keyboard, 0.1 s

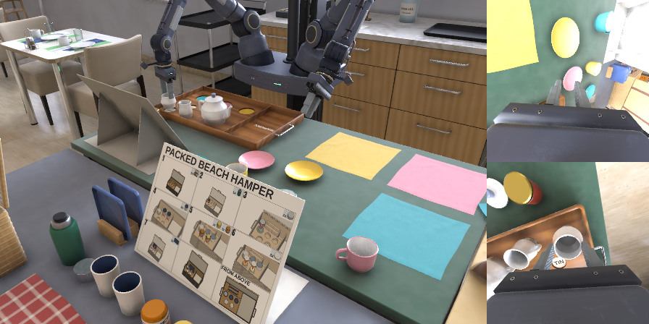R -356 623 1663, 0 100 -1, -59 0 81, 55. L 198 544 1239, -47 77 -44, -56 -64 -52, 25. Base. Camera 711, -2 51 86, 100 3 0

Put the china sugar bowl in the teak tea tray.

R> f1 x10
